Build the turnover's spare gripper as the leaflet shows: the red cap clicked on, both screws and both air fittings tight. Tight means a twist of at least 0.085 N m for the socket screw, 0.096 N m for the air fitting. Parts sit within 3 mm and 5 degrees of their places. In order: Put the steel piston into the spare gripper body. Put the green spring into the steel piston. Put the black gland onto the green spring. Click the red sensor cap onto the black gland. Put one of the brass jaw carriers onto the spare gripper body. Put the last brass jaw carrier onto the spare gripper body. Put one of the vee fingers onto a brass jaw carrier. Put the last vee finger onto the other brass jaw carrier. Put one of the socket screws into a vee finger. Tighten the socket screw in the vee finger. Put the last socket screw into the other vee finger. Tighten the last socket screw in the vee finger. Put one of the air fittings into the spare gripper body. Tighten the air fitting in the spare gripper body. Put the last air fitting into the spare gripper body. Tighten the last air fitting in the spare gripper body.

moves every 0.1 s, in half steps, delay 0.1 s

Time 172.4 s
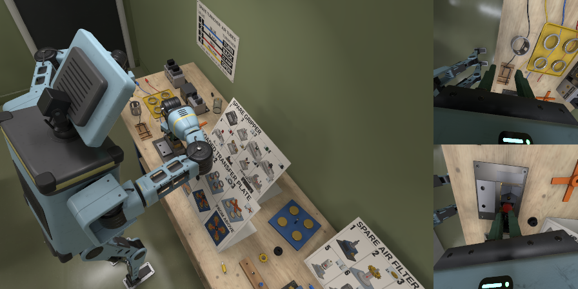C552 R464771468500600500564500577013e496709398 L401753516500600500586500551041e324705520

R500500500500502500487
hold
R500500500
hold
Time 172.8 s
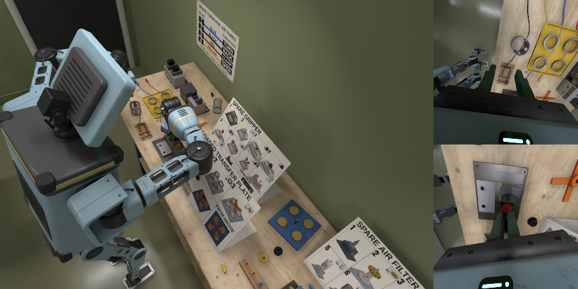C552 R464771468500600500565500576009e496709398 L401753516500600500586500551041e324705520

R500500500500504500500
R502500501500528500500
R502500501500554500500
R503500502500566500500
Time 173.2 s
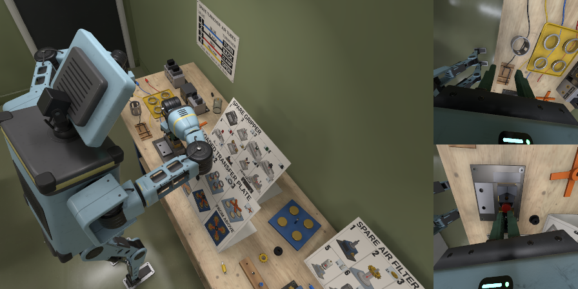C552 R465771468500600500579500561009e496709399 L401753516500600500586500551041e324705520

R503500502500568500500
R503500502500568500500
R504500501500562500500
R503500500500540500500
